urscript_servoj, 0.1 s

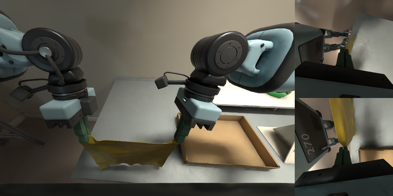R joints 121 38 -83 124 126 -85 -1, 287 -86 297, -37 20 -91, 93 3 -37, 2. L joints 150 42 -115 126 -44 83 -19, 287 168 297, -37 0 -93, 93 0 -37, 2. Torso joints 454. Base. Head 0 46. Camera 165 0 571, 70 0 -72, 0 -100 0
servoj([2.1053, 0.6577, -1.4400, 2.1717, 2.2024, -1.4853, -0.0221]) # right
rq_move(251) # right
servoj([2.6162, 0.7255, -2.0009, 2.2056, -0.7632, 1.4460, -0.3249]) # left
rq_move(251) # left
set_torso([0.454])
set_base([0.000, 0.000, 0.0000])
set_head([-0.0009, 0.7979])

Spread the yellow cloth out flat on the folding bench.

servoj([2.0816, 0.6511, -1.4538, 2.1432, 2.1726, -1.4890, -0.0494]) # right
servoj([2.5867, 0.7197, -2.0111, 2.1785, -0.7926, 1.4451, -0.3438]) # left
rq_move(254) # left
